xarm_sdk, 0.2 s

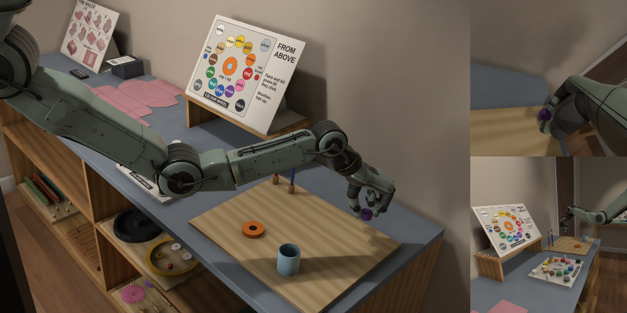R 839 188 98, 4 0 -100, 99 13 4, 13, tips 20 34 148, 20 77 150, 8 54 76, -13 50 68. Base. Camera 554 -799 831, -5 86 -51, 100 7 2
arm.set_servo_cartesian([839.1, 187.6, 98.0, 177.6, 0.2, 97.7])
arm.set_gripper_position(96)
arm.move_thumb(19.6, 33.6, 148.4)
arm.move_index(20.5, 77.4, 150.2)
arm.move_middle(8.3, 54.0, 75.9)
arm.move_ring(-13.3, 50.4, 68.2)
base.move(0.0, 0.0, 0.0)

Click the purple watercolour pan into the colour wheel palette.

arm.set_servo_cartesian([800.0, 203.1, 106.9, 177.6, 0.2, 98.7])
arm.set_gripper_position(0)
arm.move_thumb(20.5, 47.5, 144.5)
arm.move_index(22.5, 63.0, 146.0)
arm.move_middle(8.3, 54.2, 75.5)
arm.move_ring(-13.3, 52.2, 67.6)
base.move(0.0, -0.1, 0.0)
